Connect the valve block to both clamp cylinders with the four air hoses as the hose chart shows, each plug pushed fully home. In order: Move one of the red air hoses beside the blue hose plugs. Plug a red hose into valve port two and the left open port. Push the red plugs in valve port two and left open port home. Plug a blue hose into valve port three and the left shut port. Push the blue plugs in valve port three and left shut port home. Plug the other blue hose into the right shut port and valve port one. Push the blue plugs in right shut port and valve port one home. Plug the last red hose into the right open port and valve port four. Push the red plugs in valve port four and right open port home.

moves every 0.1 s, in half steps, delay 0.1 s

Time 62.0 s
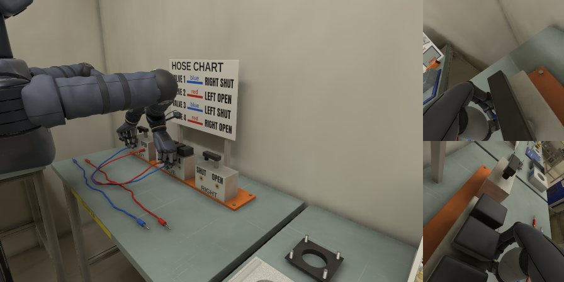C519 R457606473489599513562517423005t512536624i523557626m506556625r490541558l479541552e466525418 L403606528507600495578492437005t512463624i524443626m505443626r490459557l479460552e354523540

hold
R515498515r499501499 L515500513
R509500509 L509502509r500498499
R502500502 L504502502
R496500498 L498502498
R493500493502500500500 L495502494
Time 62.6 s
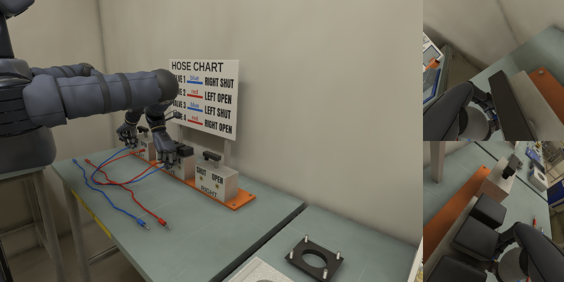C519 R457606473490599514562517423005t513536624i524557626m506556625r490542556l478542551e467524417 L403606528507600496577492437005t512464624i524443627m506444626r490457556l478459551e353523540

R493500493 L495502494
hold
hold
R498500498t507541477i495477489m498480488 L498500498t508458476i494524488m499521487r500500501l500500501
R500500500500500500500t504524490i498489495m499491495r500499502l500500501 L502500500t505476489i497512494m500510493r500500503l500500503
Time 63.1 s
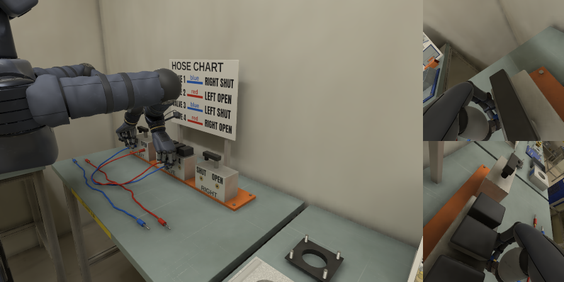C519 R456606473490598515561518423006t514536624i524557626m506556625r490542556l478542551e467524416 L403606527508600496577491437005t513464624i524443627m506444626r490457556l478459551e353523540

R500498500t502501499i499503499m500504499r500498506l501498506 Lt502499498i500496499m500496498r500502507l501502507
Rt501492500i500508499m500509500l500498504 L500498500t502508500i500491500m500491500r500503508l500501505
R500496498t501491500i500508499m500509500 L500496502t502509500i500492499m499491500r500502506
R500492496t501491501i500506500r500500502l500500502 L498492502t502508501i499494500r500501503l500500502
R501480494t500497500i499502500m500502500r500500502 L496478498t500503500i499499499m500498500r500500502
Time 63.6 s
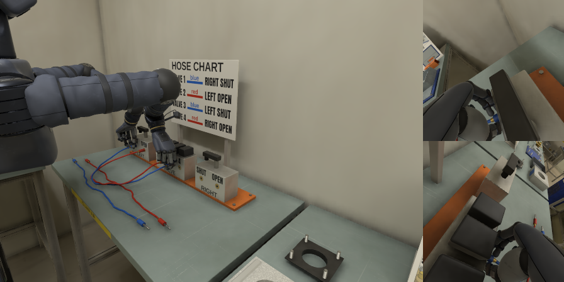C519 R456606473490598515561518423019t515530624i524564625m507564625r490540562l478540556e467524416 L403606528508600496577491437019t515470624i525436626m506436625r490460564l478460557e353523540

R499464490m500499500r500500502 L492464495i499501500
R494450481t500502500i500499500r500500502l501500502 L485450491t499499500l501500501
R488442471498502498500r500500502 L475442484502498502500m500501500
R486448455496512496500 L462448479502486502500l501501501
R483460440494524497500 L448460477502476502500
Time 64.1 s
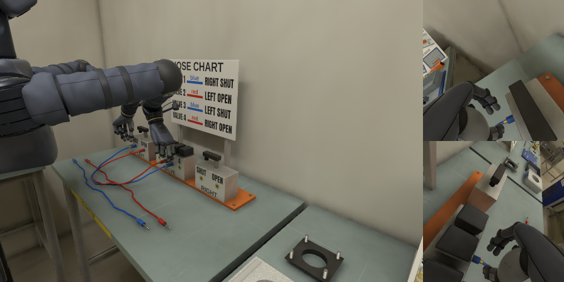C519 R455595469491598515561517423022t515528624i524566625m507565625r490540565l479540559e469517412 L399595526507600497578492437023t515472624i524435625m506434625r490460566l479460559e348518540

R485476439494532497500 L446476479502470504500
R489488441494534497500 L449488484500466504500
R493498443494536499500 L451496486500466502500e466500501
R493500445494536499500 L453500488500466502500
R493502445496534500500e515496469 L453502488500466504500
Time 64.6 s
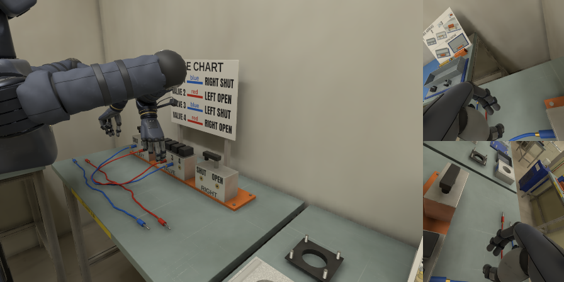C519 R452589453497599512537512408022t515529624i524565625m507565625r490540566l479540559e473513404 L385589521506600500592494461022t515472624i523435625m506435625r490460566l479461560e338517541

R495502447496534500500e515496467 L453504488500466504500
R495504447496536502500e515500465 L455504488500464502500
R495506447496536502500 L455506490500464502500
R494504449496534500500 L455506490498466502500
R494504449496534502500 L455506488498466502500
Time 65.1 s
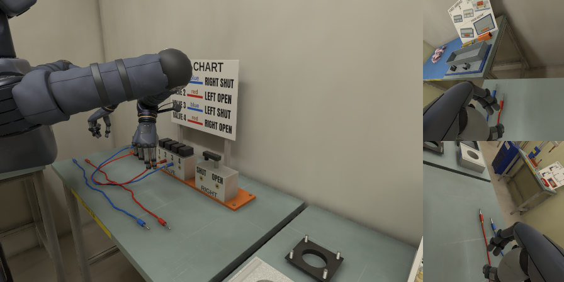C519 R450590438501600509504509400022t515529624i524565625m507565625r490540566l479540559e477512394 L372590518504600501600496494022t515472624i523435625m506435625r490460566l479461560e327520541

R495506447496534502500 L455506488500466502500
R496508448496534502500 L457508490500466502500
R496510448496534502500 L457510490500466502500
R495512447496534502500 L455512490498466502500
R494516449498536502500 L455516488498466502500
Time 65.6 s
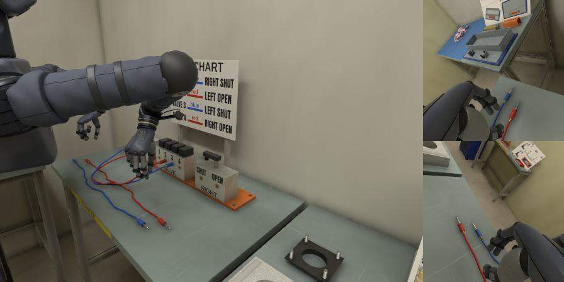C519 R449592424502600505472505404022t515529624i524565625m507565625r490540566l479540559e481514381 L360592515502600502596498526022t515472624i523435625m506435625r490460566l479461560e313525538

R494518449498536502500 L455518488500466502500
R496522448496534502500 L455522490500466502500
R496528448496534504500 L455528490498466502500
R496538451498532504500 L457538490498468500500
R496544457498528502500 L463544491500472500500
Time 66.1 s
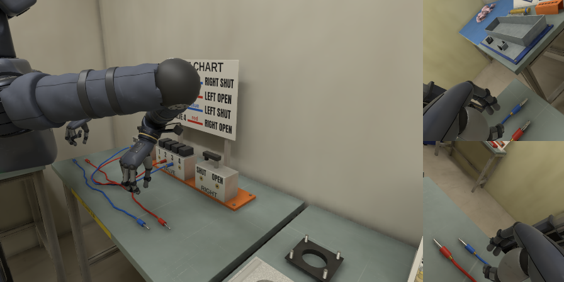C519 R448598409501600501442502419022t515529624i524565625m507565625r490540566l479540559e483518365 L347598512500600500583500556022t515472624i523435625m506435625r490460566l479461560e296530531

R497544468498522502500 L472544494500480502500
R500538480500514502500e500512478 L482538496500486502500
R501524490500506500500e501504492 L492522499
Le496502498
L500500500
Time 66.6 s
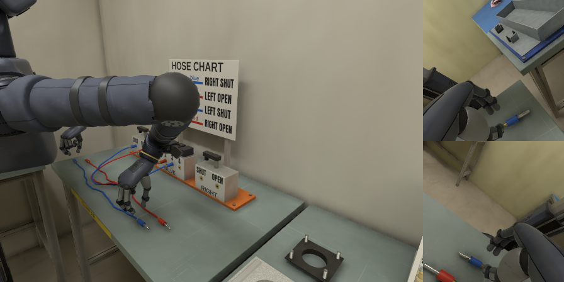C519 R447608401500600500429500430022t515529624i524565625m507565625r490540566l479540559e483524357 L341608510499600500572500570022t515472624i523435625m506435625r490460566l479461560e290532527

hold
hold
L500500500
R502510498500498500500 L498510504500502498500
R506528495500494502500 L491528509500504498500
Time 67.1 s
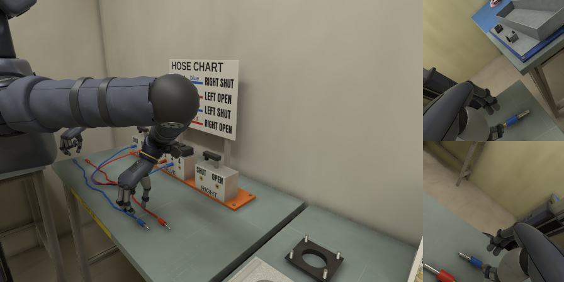C519 R447608402501600500429500430022t515529624i524565625m507565625r490540566l479540559e483524357 L341608511500600500572500569022t515472624i523435625m506435625r490460566l479461560e289533526

R509538493500492502500 L489540511500506500500
R508540495502492500500 L493540509
R506536497 L497534506500502500500
R502528498 L498528502
R500518498 L498520500
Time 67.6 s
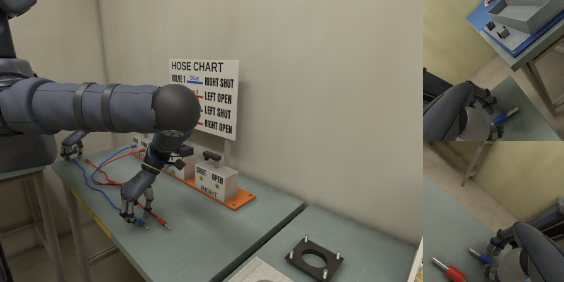C519 R449617400500600501433500426022t515529624i524565625m507565625r490540566l479540559e484529358 L339617513500600500574500567022t515472624i523435625m506435625r490460566l479461560e292533528

R500508500
hold
hold
Rt500504500i500496500m500495500 Lt500495500i500504500m500504500
hold
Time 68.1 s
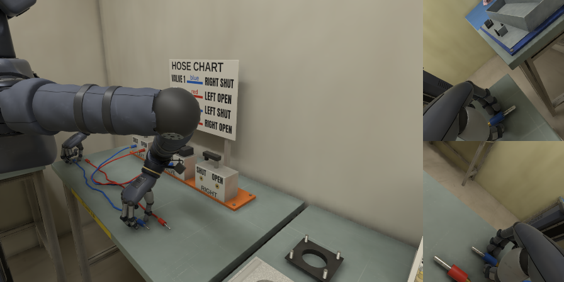C519 R449619400500600501433501426021t515529624i524565625m507565625r490540566l479540559e484530359 L339620513500600500574500567022t515472624i523435625m506435625r490460566l479461560e293533529

Rt500505500i500495500m500495500 Li500505500m500504500
Rt500505500i500495500m500495500 L500504498498500500500t500494500i500505500m500504500
Rt500506500i500495500m500495500 L498504498t500494500i500505500m500504500
Rt500507500i500495500m500495500 Lt500493499i500505500m500504500
Rt500502499i500495500m500500499 Lt500492499i500505500m500504500
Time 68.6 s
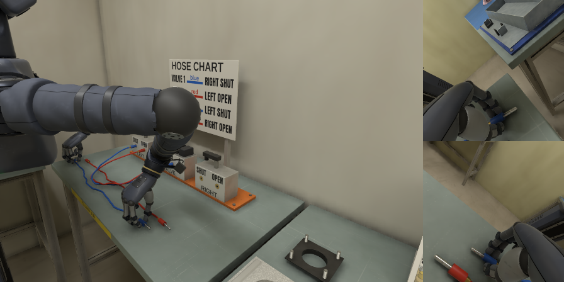C519 R449619400500600501433501426012t515531625i524558625m507558626r490540566l479540559e484530358 L339619513501600501574499567013t515470625i524443626m506442625r490460566l479461560e293533529

Rt500508498i499498500m500497499 Lt500496499i500501500m500502500
Rt501516495i498496498m499493497r500500498l500500499 Lt501488497i499504498m500503498r500500499l500500499
Rt502524491i498493496m499490495r500500497l500500497 Lt501480493i498507496m500506496r500500497l500500498
Rt503526491i498490496m499489495 Lt502474490i498510495m500509495l501500497
Rt503524491r500500497l501501498 Lt502475491i498510496r500500497
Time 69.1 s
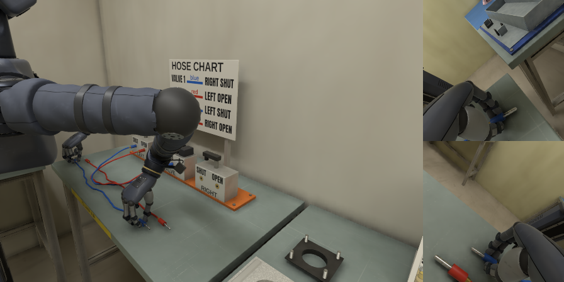C519 R449619400500600501433501426008t515534625i523557625m506557625r490540564l479540557e484530358 L339619513501600501575499567009t515467625i523444625m506443625r490460565l479461558e293533529

Rm499489495r500500497l501501498 Lt502477492i498511496r500500497l501500497
Rl501501498 Lr500500497
Ri498490496r500500497l500500498 Lr500500497l500500498
Lr500500497l500500498
Rr500501497l500500498
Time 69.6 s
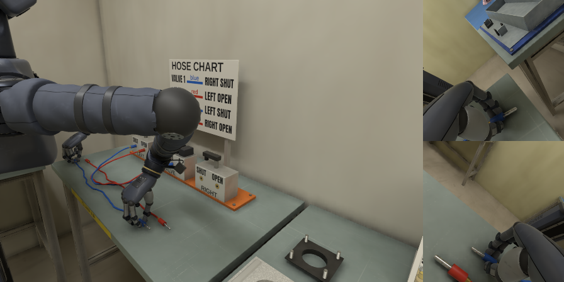C519 R449619400500600501433501426008t515534625i523557625m506557626r490540560l479541554e484530358 L339619513501600500574499567008t515467625i524444625m507443625r490460560l479461554e293533529

R496494500e502492504 L498494498t503477492r500499497l500499498
R494478499 L500478496
R491454507500498500500r500501499l500501498 L509454489500502498500
R486434517502494500500 L520432480502506498500
R482426525502490500500 L533424471502510500500r499499499l500499499
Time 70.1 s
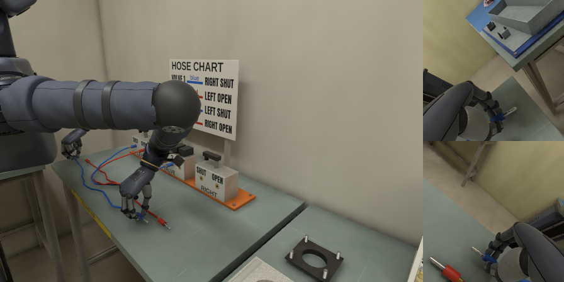C519 R447612401500600501434501425008t515534625i523557625m506557626r490541557l478541552e484527358 L340612511501600500575499566008t515466625i524444625m507443625r490459557l479460552e291532528

R481426529502484498500t502522492m499488494r500501499 L545424466500516498500
R488432527502474498500 L551430464500524498500e552492531
R498442520502468498500e495460530 L549440464500532498500r500498499l500499500e565490536
R505452510502464500500e494460524 L545450466500534496500
R510460505504462500500e495470512 L543460468500534496500
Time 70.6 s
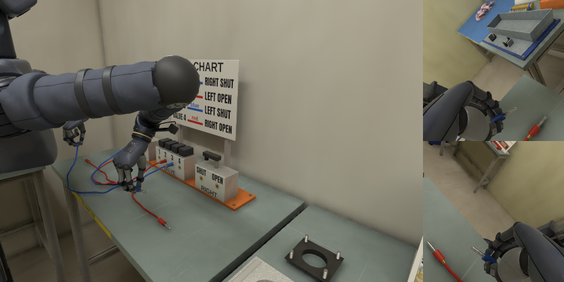C519 R445594408501600504452504412008t515534625i523557625m506557626r490542556l478542551e483517364 L352594502504600501588496548008t515466625i524444625m507443625r490458556l478458551e301530533

R512466499504464498500 L539466471500536496500
R516470497504464498500 L536470473500536496500
R516474497504464498500 L536474475498534496500
R518476500504464498500 L536476477498534496500
R520480500502464500500 L540478477498536496500
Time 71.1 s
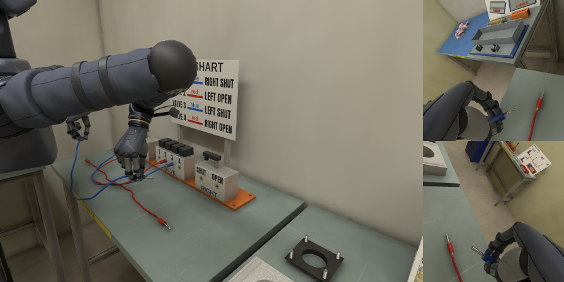C519 R449585408500600508485508401008t515534625i523557625m506557626r490542556l478542551e482510365 L363585494507600499598493517008t515466625i524444625m507443625r490457556l478458551e321525540

R522482502502464500500 L546482480498536496500
R526486506504464500500 L552486478498534496500e584474499
R527490510504462500500 L556490479498534496500
R531494517504462500500 L566494480498536496500
R534498523504464500500e498494502 L574500478498536496500
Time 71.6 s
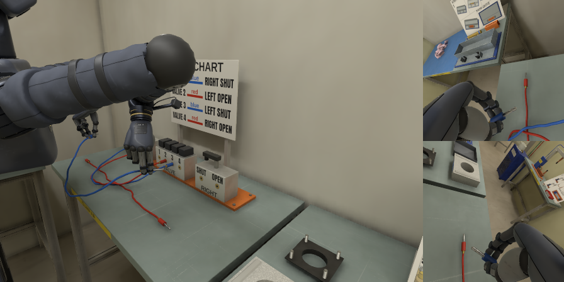C519 R455581410496599510521511403008t515534625i523557625m506557626r490542556l478542551e481508363 L377581488510599495598489483008t515466625i524444625m507443625r490457556l478458551e344519541

R538506529504464500500e499496506 L586506479498534496500e595472474
R541512536504464500500 L596514482498532496500e593476470
R545520540504468500500 L600520485498532496500e585490469
R544526544504470500500 L602526487496530496500e582484459
R542530546504472502500 L599530490496526496500e574490458
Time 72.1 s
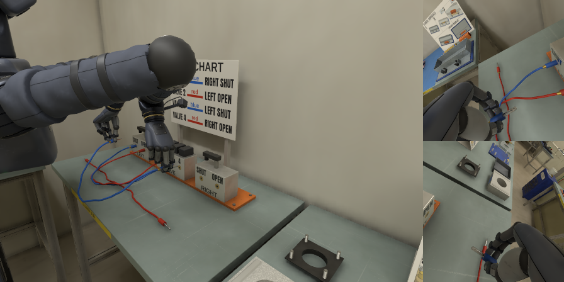C519 R466584419491599512551515415008t515534625i523557625m506557626r490542556l478542551e481508365 L402584483511599490587486454008t515466625i524444625m507443625r490457556l478458551e370515533

R540532544504476502500 L593532494498524496500t504478492m498510495
R537536539502480500500 L581538495498520498500
R533538537502482500500 L570542500498516498500
R531546533502486500500 L558546505498512498500
R530554529502490500500t501522492i499489495r499501500 L547554512498510498500
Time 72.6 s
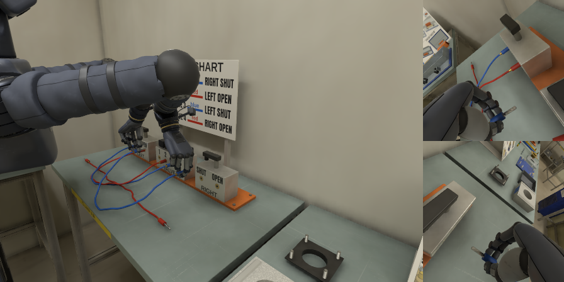C519 R477594430487599511567517428008t515534625i523557625m506557626r490542556l478542551e482514371 L425594481510599486577483438008t516467625i524444625m505443625r490457556l478458551e387517524

R522552524 L535554515500506498500
R517544517 L521546514
R509530511 L509532509
R502514504 L502514504
R500502500
